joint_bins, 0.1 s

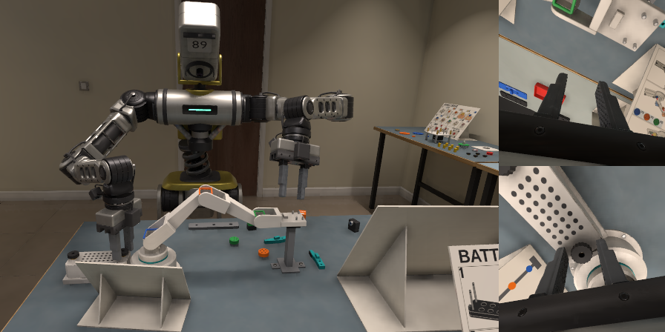R joints 53 28 -48 83 -126 105 152, 504 -188 67, 0 0 -100, -91 41 0, 37. L joints 100 50 -94 96 -97 70 -121, 557 214 232, 43 -13 -89, -13 97 -20, 37. Torso joints 473. Base. Camera 1268 3 513, -95 14 -28, 14 99 4

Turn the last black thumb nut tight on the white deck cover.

132 131 121 128 133 124 86 86 128 128 128 128 128 128 128 86 128 128 128 128
